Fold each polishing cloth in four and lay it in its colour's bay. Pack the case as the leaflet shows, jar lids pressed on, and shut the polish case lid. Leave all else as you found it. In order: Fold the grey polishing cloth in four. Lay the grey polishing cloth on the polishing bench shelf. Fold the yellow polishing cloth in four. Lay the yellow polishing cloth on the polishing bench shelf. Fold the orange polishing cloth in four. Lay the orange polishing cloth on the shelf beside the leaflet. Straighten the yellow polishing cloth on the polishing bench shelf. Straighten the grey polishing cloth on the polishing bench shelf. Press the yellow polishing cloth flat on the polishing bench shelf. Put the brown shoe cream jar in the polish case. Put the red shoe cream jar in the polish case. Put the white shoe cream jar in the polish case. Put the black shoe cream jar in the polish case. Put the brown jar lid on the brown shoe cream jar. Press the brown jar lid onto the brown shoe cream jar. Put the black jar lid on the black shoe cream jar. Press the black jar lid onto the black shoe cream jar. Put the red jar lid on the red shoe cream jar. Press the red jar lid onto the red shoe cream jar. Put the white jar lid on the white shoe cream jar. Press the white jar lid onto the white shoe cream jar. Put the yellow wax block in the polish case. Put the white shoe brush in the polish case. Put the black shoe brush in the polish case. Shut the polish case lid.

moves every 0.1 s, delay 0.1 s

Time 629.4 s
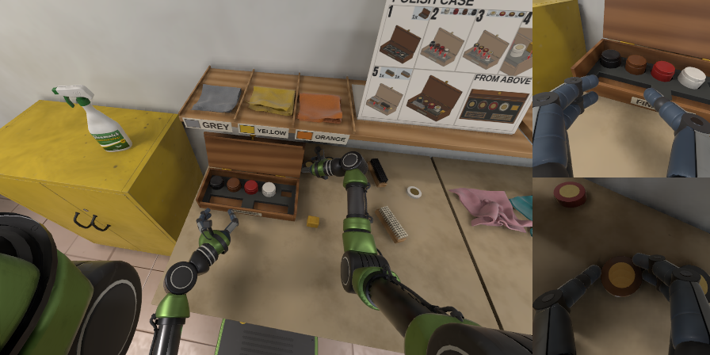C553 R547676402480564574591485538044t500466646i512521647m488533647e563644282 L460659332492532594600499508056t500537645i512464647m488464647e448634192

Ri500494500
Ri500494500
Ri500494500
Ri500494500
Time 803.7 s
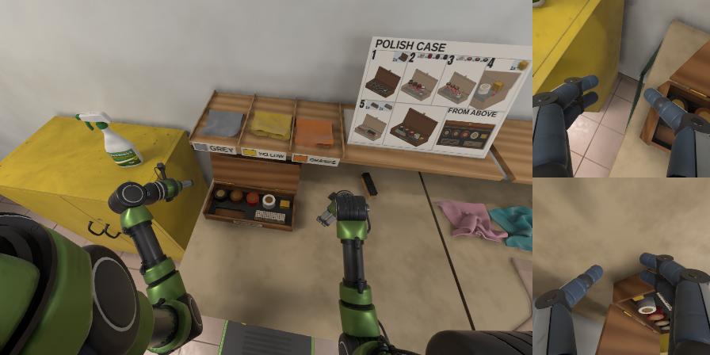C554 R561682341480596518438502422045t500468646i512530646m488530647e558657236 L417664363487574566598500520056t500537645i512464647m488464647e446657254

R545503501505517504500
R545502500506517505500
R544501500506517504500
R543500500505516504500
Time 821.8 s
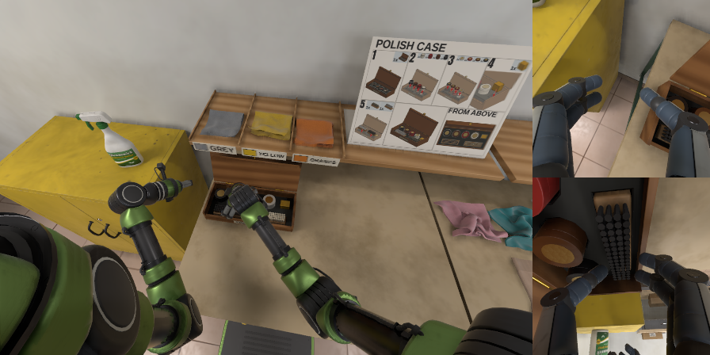C554 R463688352456589506486500401035t500474646i512529647m488524647e537650262 L417664363487574566598500520046t500532645i512469647m488468647e447657254

R525481491500502503500
R536480488501503504500
R544480486501504505500
R549482485501505505500 Lt500501500
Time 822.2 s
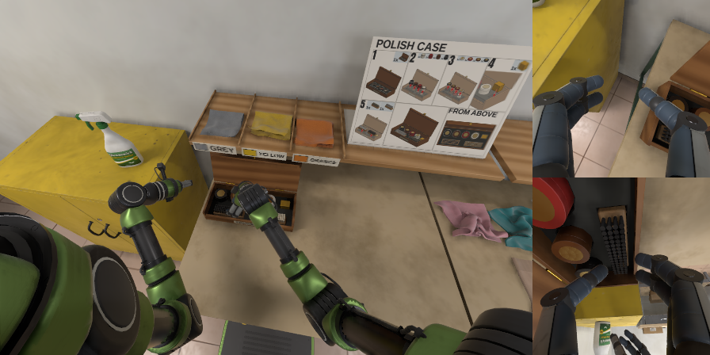C554 R469683350453588507484500401033t500474646i512525647m488525647e541652258 L418664363487574566598500520043t500531645i512470647m488470647e447657253

R551484485501506505500 L504498499
R552486486501506505500 L511496500502500500500
R553487486502506505500 L520494501503501501500
R552488486502507505500 L529493501504502501500
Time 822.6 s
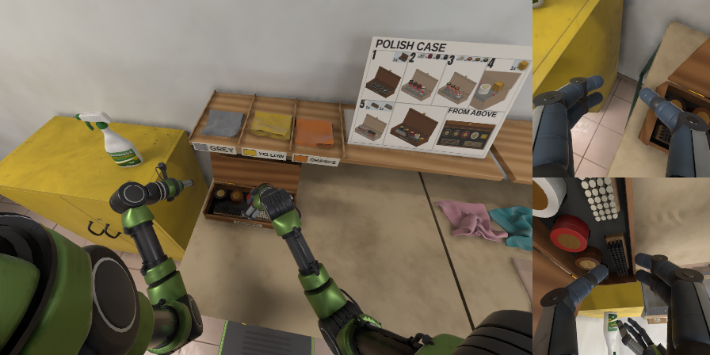C554 R487677345449585512477500403033t500474646i512525647m488525647e549655249 L419664364487573567598500520044t500532645i512470647m488470647e447657253

R552488486502507506500 L535492502505502501500
R552488485501507506500 L537491502506502501500
R553489485501507505500 L538491502507502501500
R553491484501508505500 L538490502507503501500
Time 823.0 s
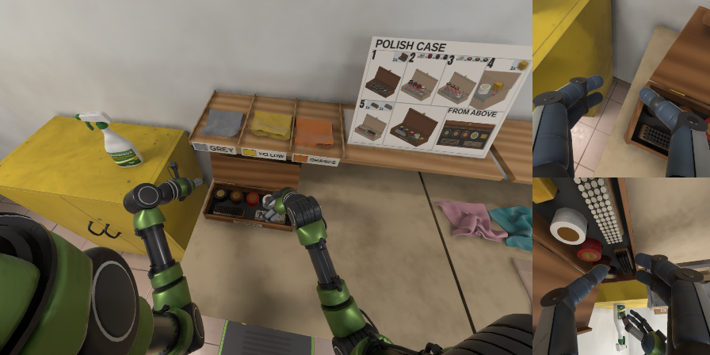C554 R503673341444581518470500405033t500474646i512525647m488525647e556657239 L430661365487569571598500518044t500532645i512470647m488470647e449657249

R553492485502508505500 L538490501508503501500
R552494485502509505500 L537489501509504501500
R553494485503509504500 L537489501510504501500
R553494485503510504500 L536490501511505501500
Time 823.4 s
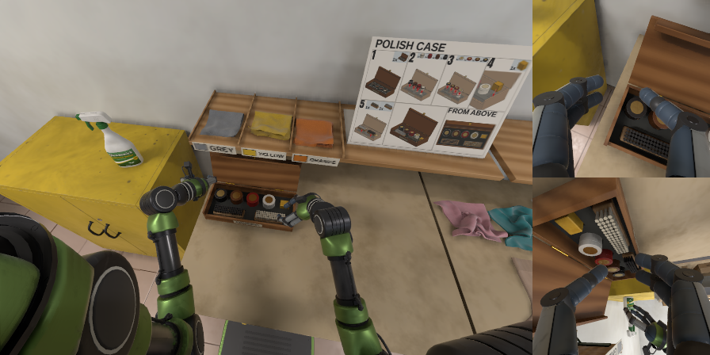C554 R521671337442577525461500408033t500474646i512525647m488525647e559657228 L442658366489563577599500514044t500532645i512470647m488470647e450657244

R554495485503510504500 L536490501513505501500
R554495486502510504500 L536489500514505501500
R554496486502510504500 L537489500514505501500
R553497486502511504500 L537489500514506501500
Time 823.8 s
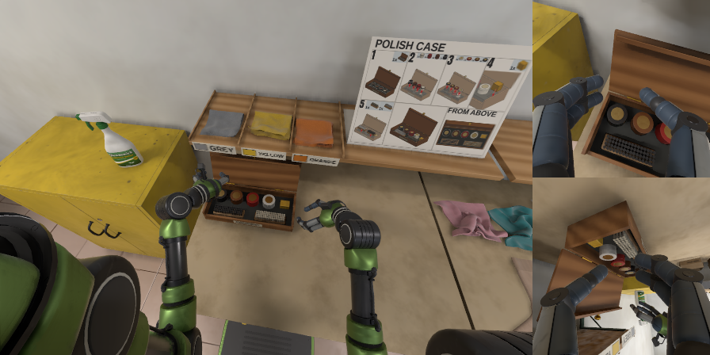C554 R538669333441574533451500413033t500474646i512525647m488525647e557656218 L454655367492551585600500509044t500532645i512470647m488470647e450656238

R548498487502510504500 L537490500514506500500
R539497489502508503500 L536491499514506500500
R526497492502505502500 L536492499514507500500
R514498495501503501500 L535492498515508500500
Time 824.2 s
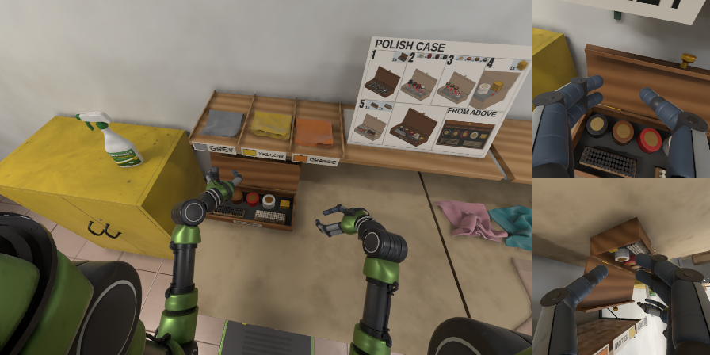C554 R553668329442570541442500418033t500474646i512525647m488525647e552654213 L466651367498538593600499503044t500532645i512470647m488470647e448655233

L534493498515508500500
L532494499515508499500
L531494502514508499500
L532495505514508499500
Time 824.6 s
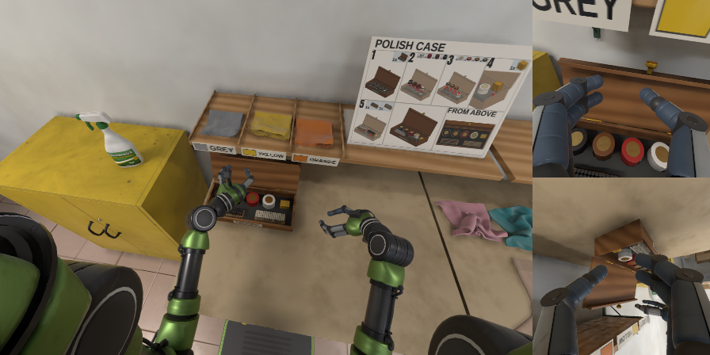C554 R555668328442570542441500419033t500474646i512525647m488525647e550654212 L477649367506522597600500494044t500532645i512470647m488470647e446655230

L529495507512507499500
L523497509509506499500
L515498508
L508498505503503500500
